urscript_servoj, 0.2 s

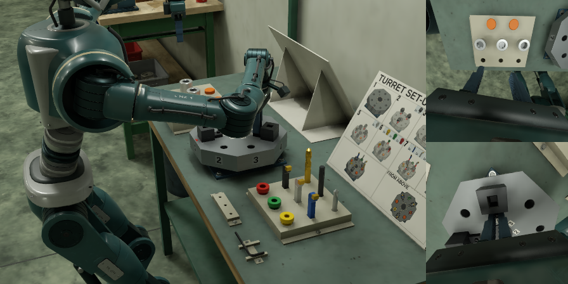R joints 75 18 -77 81 75 -96 102, 506 -55 104, 0 0 -100, -66 -75 0, 8. L joints 104 71 -83 106 101 -108 24, 405 360 282, 0 0 -100, -22 -98 0, 54. Torso joints 405. Base. Camera -49 -1308 798, 28 84 -47, 94 -34 -4
servoj([1.3101, 0.3141, -1.3406, 1.4125, 1.3031, -1.6718, 1.7768]) # right
rq_move(237) # right
servoj([1.8238, 1.2382, -1.4534, 1.8497, 1.7542, -1.8859, 0.4254]) # left
rq_move(131) # left
set_torso([0.405])
set_base([0.000, 0.000, 0.0000])

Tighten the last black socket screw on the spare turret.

servoj([1.2822, 0.3056, -1.2986, 1.4098, 1.2691, -1.6987, 2.2556]) # right
rq_move(255) # right
